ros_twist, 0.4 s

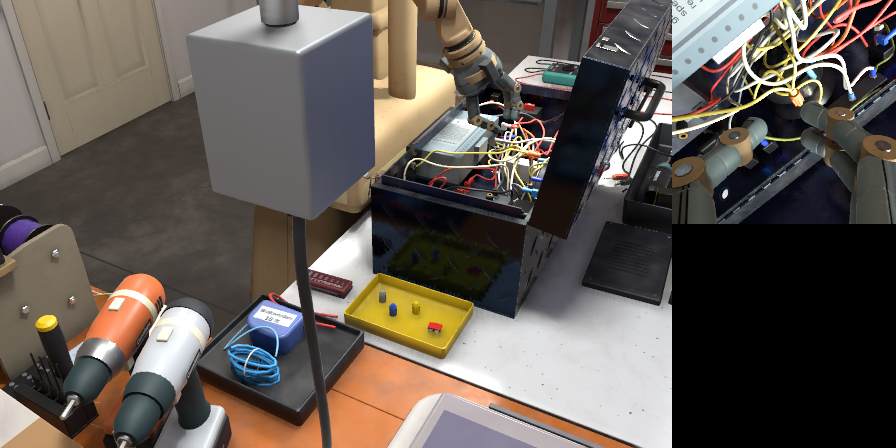R 38 371 204, -29 40 -87, -81 39 44, 20, tips 0 -18 122, 10 17 123, -10 17 123. Camera 991 668 647, -70 -46 -54, -52 85 -5

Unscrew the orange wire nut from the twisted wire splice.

twist: {linear: {x: -0.038, y: 0.054, z: -0.036}, angular: {x: -0.11, y: -0.71, z: 0.01}}
gripper: {position: 0.023}
thumb: {thumb_x: 0.000, thumb_y: 0.000, thumb_z: 0.000}
index: {index_x: 0.000, index_y: 0.000, index_z: 0.000}
middle: {middle_x: 0.000, middle_y: 0.000, middle_z: 0.000}
